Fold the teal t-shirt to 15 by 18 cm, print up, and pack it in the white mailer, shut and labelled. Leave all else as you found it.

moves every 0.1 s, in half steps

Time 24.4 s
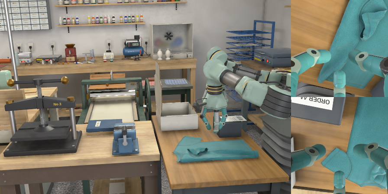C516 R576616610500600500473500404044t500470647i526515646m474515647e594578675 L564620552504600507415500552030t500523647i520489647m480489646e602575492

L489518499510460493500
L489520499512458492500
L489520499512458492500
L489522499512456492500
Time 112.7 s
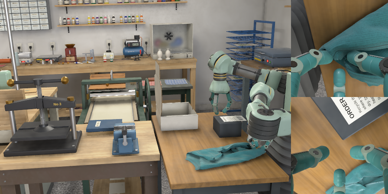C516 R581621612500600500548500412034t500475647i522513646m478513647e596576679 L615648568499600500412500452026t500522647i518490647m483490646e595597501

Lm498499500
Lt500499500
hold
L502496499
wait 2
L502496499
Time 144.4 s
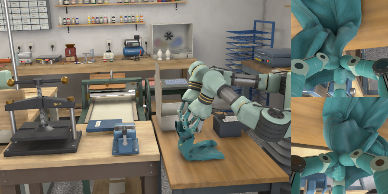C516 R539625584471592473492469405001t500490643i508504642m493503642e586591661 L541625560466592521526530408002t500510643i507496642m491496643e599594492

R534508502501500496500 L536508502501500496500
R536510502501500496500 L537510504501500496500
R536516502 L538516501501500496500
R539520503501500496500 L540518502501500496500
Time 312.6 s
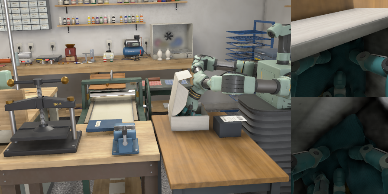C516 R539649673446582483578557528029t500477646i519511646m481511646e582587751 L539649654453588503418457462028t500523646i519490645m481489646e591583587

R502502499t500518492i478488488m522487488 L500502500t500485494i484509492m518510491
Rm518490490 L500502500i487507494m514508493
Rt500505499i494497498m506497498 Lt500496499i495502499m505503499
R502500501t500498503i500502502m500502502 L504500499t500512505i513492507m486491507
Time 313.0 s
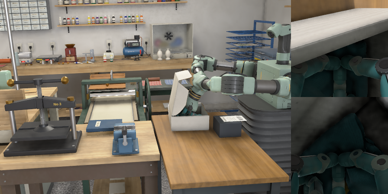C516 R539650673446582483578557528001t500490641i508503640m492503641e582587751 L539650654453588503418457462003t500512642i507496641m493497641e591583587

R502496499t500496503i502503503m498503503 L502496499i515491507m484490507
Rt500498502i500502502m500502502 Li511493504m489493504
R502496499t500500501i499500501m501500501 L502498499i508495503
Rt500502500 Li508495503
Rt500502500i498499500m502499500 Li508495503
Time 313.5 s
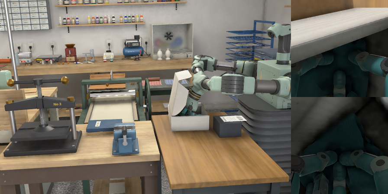C516 R539650673446582483578557527004t500489644i508504643m492504643e582587751 L539649654452588503418457462027t500523647i517491645m480489646e591583587

Rt500494503i507505504m493504504 Li508495503
Rt500488503i515509504m486509504 Li509495503
Ri513508503m487508503 Li509494504
Ri509505501m493504500 Li509494504
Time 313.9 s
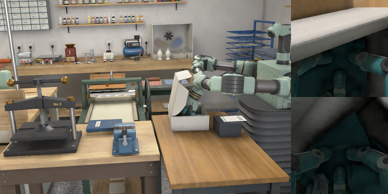C516 R539650673446582483578557528028t500478647i518510646m480512647e582587751 L539649654452588503418457462028t500523647i518490645m480488646e591583587

Ri506503501m499501500 Li509494504
Ri505503501 Li510493504
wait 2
Rt500506500i498500501m504497500 Li511492503
R502500499i497499501
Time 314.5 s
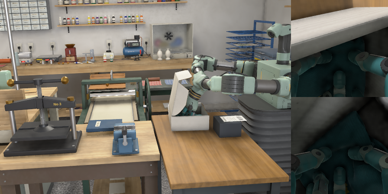C516 R539650673446582483578557528026t500480647i519511646m482510647e582587751 L539649654452588503418457462029t500523647i519490646m480488646e591583587

R502502499t500506500i497499501m504497500
Rt500506500i496498500m505497500 Li511492504
R501502498t500506500i496498500m505498500 Li511492504
Rt500506500i496498500m505498500
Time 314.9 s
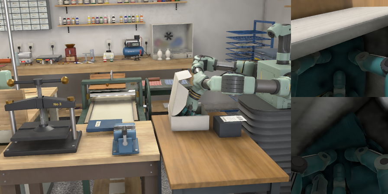C516 R539650673446582483578557528013t500488647i515508646m487507647e582587751 L539649654452588503418457462030t500523647i520489646m480488646e591583588

R501502498t500506500i496499501m505497500 Li511491504
Rt500506500i495499500m505497500
Rt500506500i495498500m505497500
Rt500506500i495498500m506497500 L503502497
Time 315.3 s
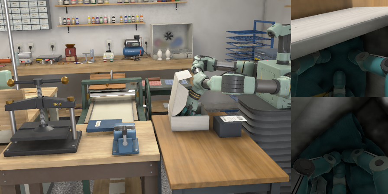C516 R539650673446582483578557528002t500494648i511505647m491505648e582588751 L539649654452588503418457462030t500523647i520489646m480488646e591583588

R502500499t500506499i495498500m506497499 Li511491503
R502502499i494498500m508496499 L503504497
Ri494497499m508495498 Lt500498499i501499500m502501499
Ri493497499 Lt500490496i487507495m512507494
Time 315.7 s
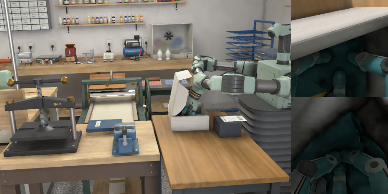C516 R539650673446582483578557528000t500495649i509504648m493504650e582588751 L539649654452588503418457462028t500522646i519490646m481489646e591583588

Ri492496498 Lt500482492i477513488m522513488
Rt500507497i493497497m509495495 Lt500480489i474514483m525515483
Rt500517490i481491487m522488485 Lt500508504i509495505m491495506
Rt500527483i471485476m532482474 L502498499t500514507i514490508m486490508
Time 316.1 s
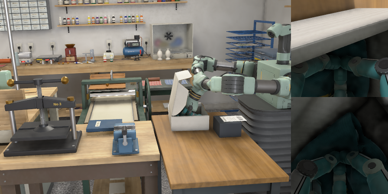C516 R539651673446582483578557528000t500495649i506503648m495504649e582588751 L539650654453588503418457462008t500513643i510495642m490495643e591583587

R502498499t500531478i467482469m536479466 Lt500514507i516488508m485489508
Rt500530479i468482471 Lt500505502i510493504m494496503
Lt500500499m499500500
Lt500499499i508494503m502501499
Li508494503
Li509494503
Li509493503
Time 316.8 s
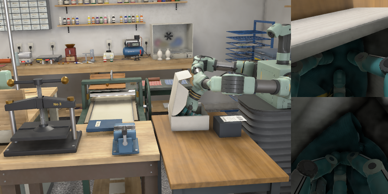C516 R539650673446582483578557527000t500495648i505503647m495504649e582588751 L539649654452588503418457462026t500521646i517490646m482489647e591583587

hold
hold
Li508493504
hold
Li509493504
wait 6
Li509492503
hold
hold
hold
Li510492504
hold
hold
hold
R502498499
hold
hold
hold
hold
hold
R502494499t500524483i473484476m530481473
R502490499t500506493i490494490m511492488
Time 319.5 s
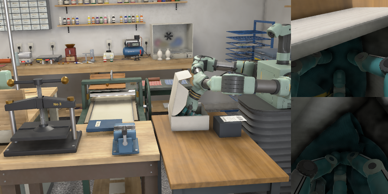C516 R539650673446582483578557527000t500495648i506503647m495504649e582588751 L539649654452588503418457462027t500521646i518490647m482489647e591583587

R504484499t500486499i510506498m489505497
R504480499t500478501i516509500m483509498 Li510492503
R504478499t500483501
R504480499
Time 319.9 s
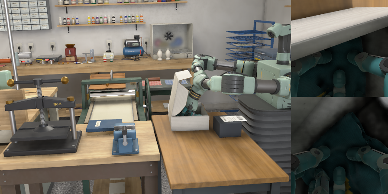C516 R540647673446582483578557527030t500476648i519511646m480511646e583586751 L539649654452588503418457462027t500521646i518489647m482489647e591583587

R504486499t500499499
R502490499
hold
R500494500
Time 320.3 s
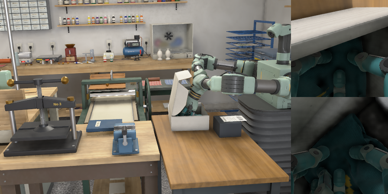C516 R540646673446582483578557528034t500475647i522512647m478512646e583585751 L539649654452588503418457462027t500521646i519489647m482489647e591583587

R500496500
hold
R500500500 Li509492503
R500502500
R500506500
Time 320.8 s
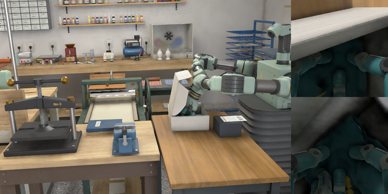C516 R539646673446582483578557527034t500475647i522512647m478512646e583585751 L539649654452588503418457462027t500521646i518489646m482489647e591583587

R502508499
R502512499
R502512499
R502510499 Li509493504
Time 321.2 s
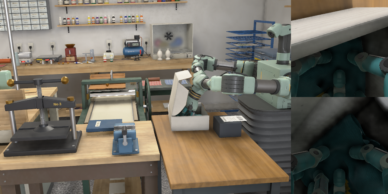C516 R539649673446582483578557527034t500475647i522512647m478512646e583587751 L539649654452588503418457462027t500521646i518489646m482489647e591583587

R502506499
Ri500501500
hold
Ri500502500
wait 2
Rt500504499i497500499m503498499 Li509492503m499500500
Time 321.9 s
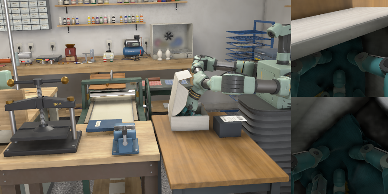C516 R539649674446582483578557528033t500475647i521511646m478512646e582587751 L539649654452588503418457462027t500521646i518490647m482489647e591583587

Rt500510496i489495495m511494495
Rt500516493i482491491m518490491
Rt500513494i484491492m516491492 Li510491503
Rt500513494i484491491m516491491
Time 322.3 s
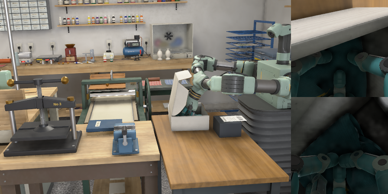C516 R539650673446582483578557528000t500491640i506503639m494503639e582587751 L539649654452588503418457462027t500521646i518489647m481489647e591583587

Rt500489506i512507508m489507508
Rt500490506i510506507m491506507 Lt500496499i497501499m506503498
Ri510506506m491506506 Lt500487494i483509491m517510491
Lt500479489i473515483m527515483
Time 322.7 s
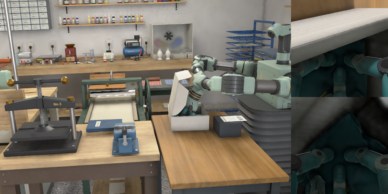C516 R539650673446582483578557528019t500482646i515508645m485509646e582587751 L539650654453588503418457462005t500512643i509495642m491495642e591583587

Ri502502502 Lt500482490i476514484m523513484
Lt500492497i489506494m511506494
Rt500503499i498499499m503498498
Rt500509497i490494495m511494495
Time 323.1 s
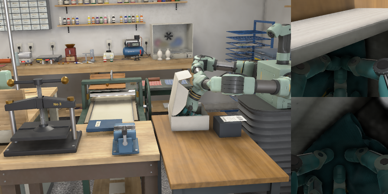C516 R539649673446582483578557528017t500483646i514508646m486508645e582587751 L539650654453588503418457462000t500509642i505498641m494498641e591583587

Rt500514493i484491490m518490490 Lt500508505i510494506m490493506
Rt500513494i485491491m516491491
Rt500493504i508505505m492505505
Lt500503501i505496503m497497502
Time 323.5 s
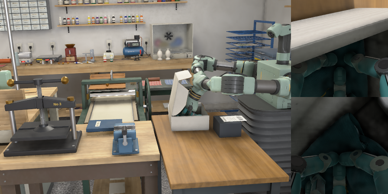C516 R539650673446582483578557527005t500488645i509505644m491505644e583587751 L539650654452588503418457462015t500516647i512494645m486492646e591583587

Li505496502
Rt500497501 Li505496502
Li505496502
Li505496502
Rt500506500i497498501m504497500 Lt500495500i499500502m504502500
Li498501501
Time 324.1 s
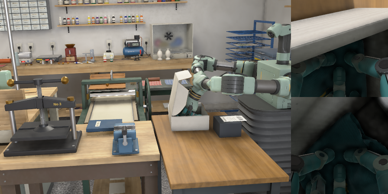C516 R539650673446582483578557527015t500484647i513508647m486508647e582587751 L539649654452588503418457462015t500516647i512493646m487492647e591583587

Rt500506500i496498500m505497500 Lt500495500i498501501m504503500
Rt500506500i495497500m505497500 Lt500495500i497502501m504503500
Rt500506500i495497500m505497500 Lt500495500i497502501m504503500
Rt500506500i495497500m505497500 Lt500495500i496502500m505503500
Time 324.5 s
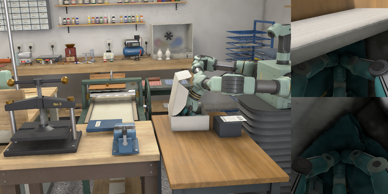C516 R539650673446582483578557528001t500492647i508505647m492504647e582587751 L539650654453588503418457462003t500509647i509496647m491495647e591583587

Rt500506499i494497499m506497499 Lt500495500i495502500m505503500
Rt500507499i493496499m507496499 Lt500494500i495502500m506503500
Ri493496498 Lt500493499i494503499m507504499
Rt500511495i488493493m512492493 Lt500493498i493504499
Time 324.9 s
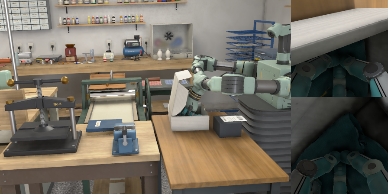C516 R539649673446582483578557528000t500494649i507504649m494505650e582587751 L539649654453588503418457462000t500507649i507496648m494496649e591583587

Rt500522487i475485482m525485481 Lt500485492i484509490m517510489
Rt500530480i466480470m534479469 Lt500475485i472516478m529517477
Rt500530478i465479468m535479467 Lt500469478i466520468m535521467
Rt500530479i466479468
Rm534479468
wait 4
R502494499 L502496499
R504492501 L504492499
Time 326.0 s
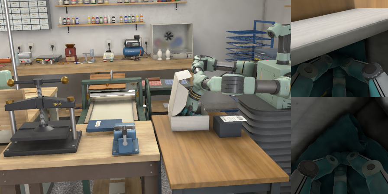C516 R539649673446582483578557528000t500496648i505504649m495505649e582587751 L539650654453588503418457462000t500505648i505497648m495496649e591583587

R506486500 L506488500
R508484500 L506484500
R508480500 L508480500
R508478500 L508478500
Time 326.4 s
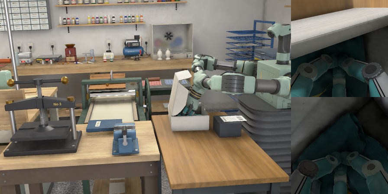C516 R540647673446582483578557528000t500496648i505504649m495505649e583586752 L540648654452588503418457462000t500505648i505496648m495496649e591582587

R508478500 L508478500
R508478500 L508480500
R506482500t500500498i499498498m501498498 L506482500
Rt500499498i499499498 L506486500
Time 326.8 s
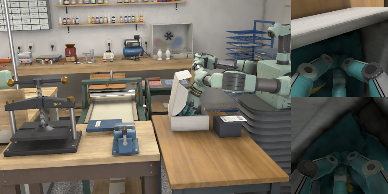C516 R541644673446582483578557527000t500495648i506504649m494505649e583584752 L541644654452588503418457462000t500505648i505496648m495496649e592580587

R504492499m501499498 Lt500500498i499501498m501501497
Rt500505497i493496496m507496496 Lm501501498
Rm507496496 Lt500500498i499500498m501500498
Lt500495497i494503496m506503496
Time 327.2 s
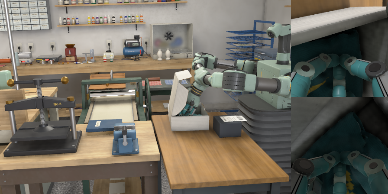C516 R541643673446582483578557527000t500493647i506504648m494504648e583583752 L541644654453588503418457462000t500507647i506496647m494496648e592579587

Lt500494497i493504496m507504496
hold
R504494501 L506492498
R504492501 L511486497
R509486502 L521474494i494503497
R511482501 L531466491
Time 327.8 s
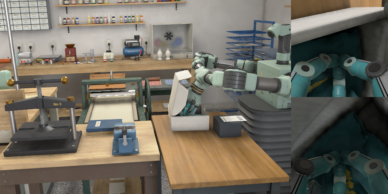C516 R542642674446582483578557528000t500493647i506504648m494504648e583583752 L543641653452588503418457462000t500507647i506496647m494496648e592578586

R513478502 L538458488
R515476502 L542452487
R515476502 L546452486t500495498
R516478499t500504497i494497496m506497496 L545452484
